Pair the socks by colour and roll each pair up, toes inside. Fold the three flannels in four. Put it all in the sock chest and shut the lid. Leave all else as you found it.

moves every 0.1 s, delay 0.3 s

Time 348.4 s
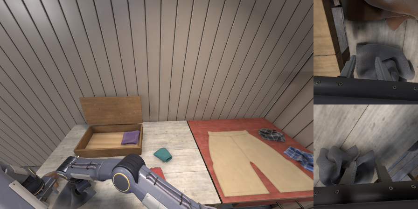C533 R404681308500600500572501431042e478598293 L363681295501600500510500599042e400557273

R500502498500497501500 L501502500500499501500
R498506497500493500500 L502506500500498501500
R496510496500489500500 L502511500500496500500
R495514494500486500497 L502515500501495500497
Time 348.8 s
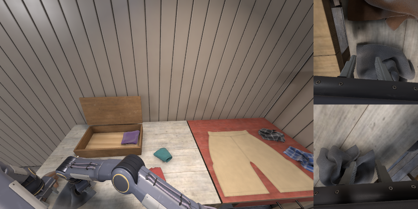C533 R404681308500600500572500431042e477599292 L363681295501600500510500599042e400557273

R496515494500485500500 L502516500501495500500
R496514495500485500500 L502515500500495501500
R498513497500484501500 L502513501500495501500
R499514498500485501500 L502512500500495500500
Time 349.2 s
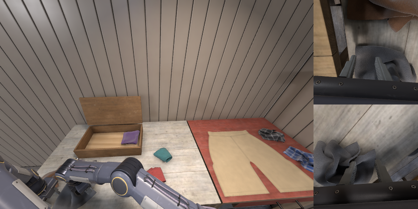C533 R402685307500600500582500442042e476603291 L363686295500600500505500600042e398559275

R500513499500490500500 L501512499500496500500
R501512498500495500500 L501512500
R501510499 L501509500
R501508499 L501507499501500500497
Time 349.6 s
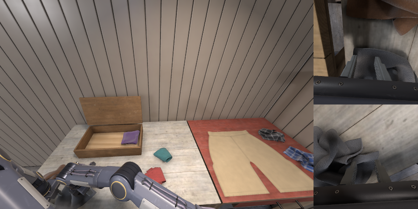C533 R400691305500600500592500462039e474609290 L364692296500600500498500600039e396563279

R501506499 L501505499501500500496
R501504499 L500503499500500500509
R502503499
hold
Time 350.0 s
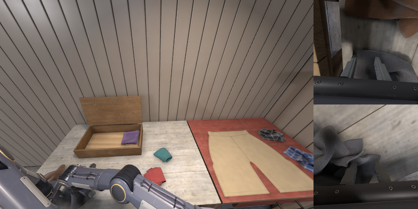C533 R400696305500600500594500466039e473613290 L364696296500600500496500600039e393566280

R502502499500500499497
L501501499
R502502499500500500490
R503502498500500500505
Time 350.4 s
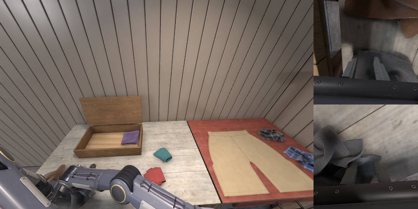C533 R399697305499600500594501466039e473614290 L363697296500600500496500600035e392567280

R503502498500500499509
hold
hold
hold
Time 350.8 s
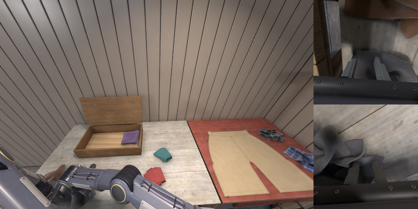C533 R399697305499600500594501466029e473613290 L363697296500600500496500600038e393567280

hold
hold
hold
hold
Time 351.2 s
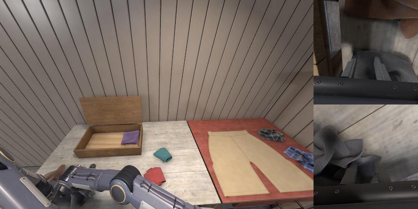C533 R399696305499600500594501466038e473614290 L363697296500600500496500600038e393567280

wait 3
L501500499
hold
hold
R503502499499500499491 L501501500500500500492
R502502499 L501501501
R500502500500500499490 L501500503500500500490
R498502500 L501500504
R497502500 L501501505500500500490
R498502500 L501501505500500500490
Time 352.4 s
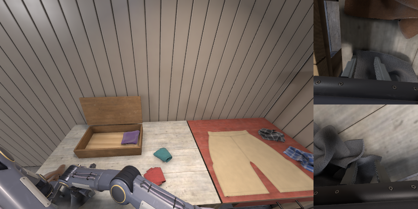C533 R399697306499600500594501466038e473614290 L363697296500600500496500600038e393567280

R498502500 L501501504500500500490
R499502500500500499490 L501501504500501500491
R498502500500500500490 L501501504500501500494
R500502499500500500491 L501501503500500500494
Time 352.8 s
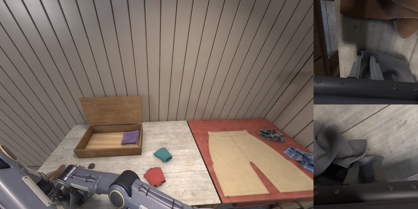C533 R397696306499600500594501466028e472619287 L363697298500600500495500600018e393567282

R502502499500500500491 L501501501500500500495
R504502498
R504502498500500499495
hold
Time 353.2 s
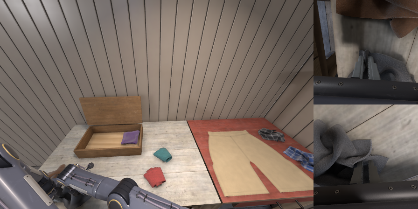C533 R396696307499600500594501466008e470626283 L363697300500600500496500600009e393567283

hold
hold
R504498498499502499500 L502497501
R505494498499504499500 L502492501
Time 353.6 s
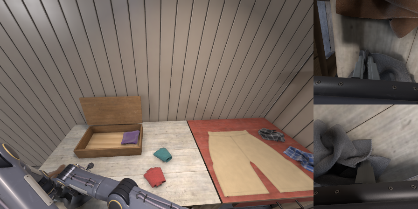C533 R396696307499600500594501466000e470626283 L363697300500600500496500600008e393567283

R507487498500506499500 L502485501
R509479498500508499500 L503479502
R511474499500511499500 L504475502
R513475500500513500500 L505474502
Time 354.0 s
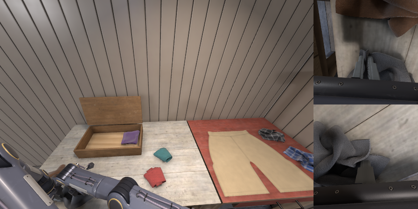C533 R397695307500600499593500463000e471625284 L364695300500600500496500600008e395566282

R517473500500515500500 L506473502500499500500
R520472500500516500500 L508472503
R522472501500516500500 L510472503
R524471502500516500500 L511472503500499500500
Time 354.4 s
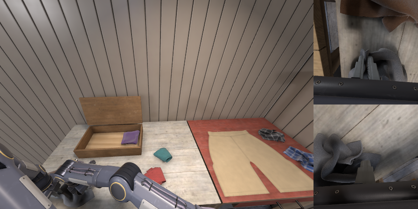C533 R401685307501600500585499448000e474608290 L365685301500600500496500600008e399560279

R524472502500515500500 L511473503
R525472502500515499500 L512473503
R525473501500513499500 L513473503
R525474502500510500500 L514474503500499500500
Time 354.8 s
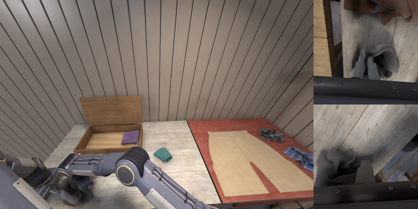C533 R410673308500600500571500429000e482590294 L368673303499600500495500600008e406553274

R525474503500508500500 L517474504
R526474503500506500500 L519474504
R527474503500506500500 L521474505
R527474504500506499500 L522475505500499499500
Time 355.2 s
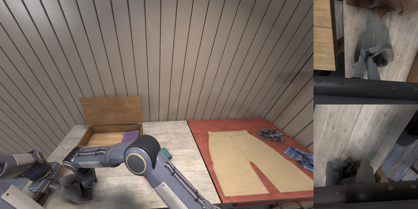C533 R420662309500600500557500418000e491576296 L374662304499600500494500600008e412547267

R528476504500505499500 L523476505
R529476504500505500500 L525476504
R529477504500506500500 L527477504
R529478504500506500500 L527478504500499500500
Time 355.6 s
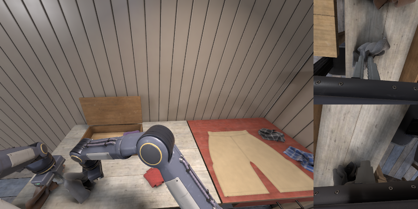C533 R431652311501600500550499413000e501565296 L382652307500600500493500600008e416543258

R529480503500504499500 L526480504
R530481503500503499500 L527481503
R530482503500502500500 L528482503
R530483503500502500500 L528483503
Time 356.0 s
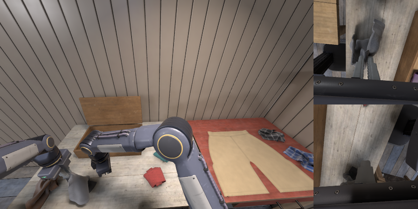C533 R443642313500600500543500410000e512556296 L393642309500600500493500600008e419541250

R531484503 L529484503
R531485503500501500500 L529486503
R528487502500501500500 L527488502
R525490502 L525489502
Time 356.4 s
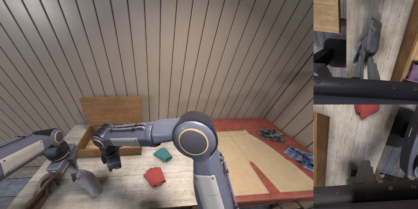C533 R455635314501600500540500408000e524550294 L404635311500600500492500600008e420541243

R519493501500501499500 L520492501
R513494501 L514495501
R507497500 L508497500
hold
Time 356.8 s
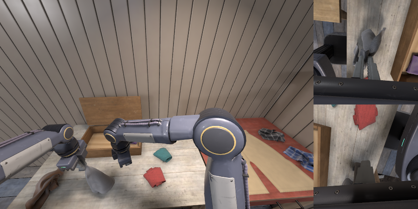C533 R466630316500600500539500408000e534546292 L414630312500600500493500600008e420541240

hold
R501499499
hold
hold
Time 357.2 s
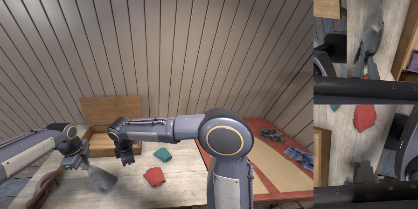C533 R468629316501600500538499407000e537545291 L417630312500600500493500600008e420541240

hold
R501499499
hold
hold
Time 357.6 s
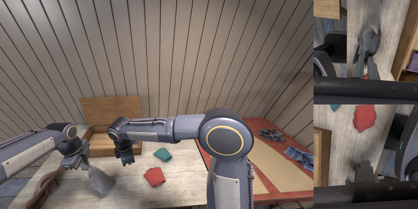C533 R468629316501600500538499407000e537545291 L417630312500600500493500600008e420541240

hold
hold
hold
hold
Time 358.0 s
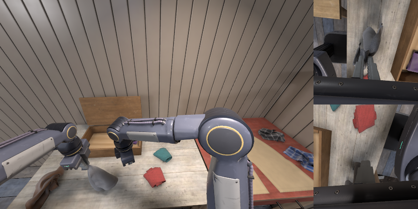C533 R468629316501600500538499407000e537545291 L417630312500600500493500600008e420541240

hold
hold
hold
hold
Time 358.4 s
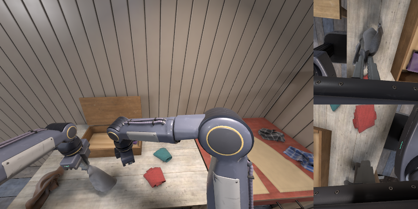C533 R468629316501600500538499407000e537545291 L417630312500600500493500600008e420541240

hold
hold
hold
hold
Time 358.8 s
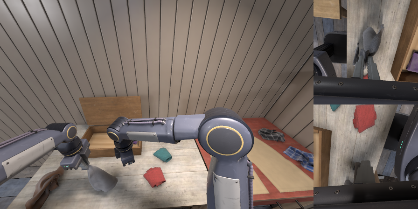C533 R468629316501600500538499407000e537545291 L417630312500600500493500600008e420541240

hold
hold
hold
hold
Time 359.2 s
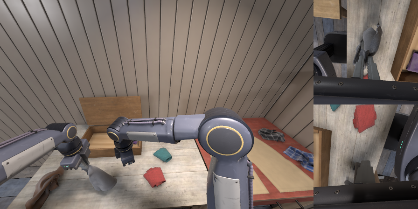C533 R468629316501600500538499407000e537545291 L417630312500600500493500600008e420541240

hold
hold
hold
hold
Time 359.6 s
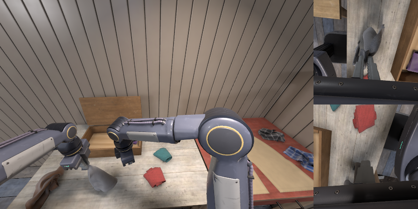C533 R468629316501600500538499407000e537545291 L417630312500600500493500600008e420541240

hold
hold
hold
hold
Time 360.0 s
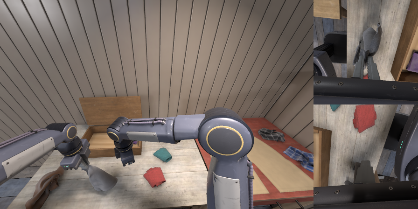C533 R468629316501600500538499407000e537545291 L417630312500600500493500600008e420541240

hold
hold
hold
hold
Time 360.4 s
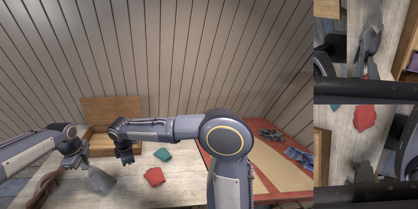C533 R468629316501600500538499407000e537545291 L417630312500600500493500600008e420541240

hold
hold
hold
hold
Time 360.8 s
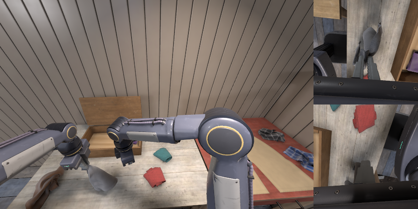C533 R468629316501600500538499407000e537545291 L417630312500600500493500600008e420541240

hold
hold
hold
hold
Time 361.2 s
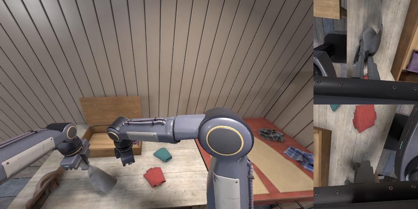C533 R468629316501600500538499407000e537545291 L417630312500600500493500600008e420541240

hold
hold
hold
hold
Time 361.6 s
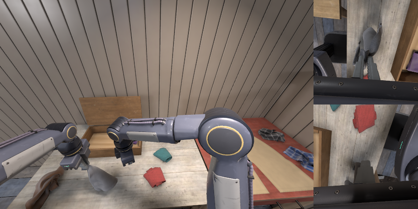C533 R468629316501600500538499407000e537545291 L417630312500600500493500600008e420541240

hold
hold
hold
hold
